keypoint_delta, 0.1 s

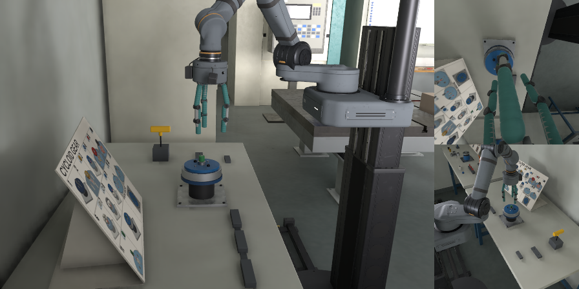R -20 314 1180, -1 100 -1, 66 1 75, 75. Base. Camera 532, 0 30 95, 100 -2 0

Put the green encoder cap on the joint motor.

R511468517477501471530499531 B500500500
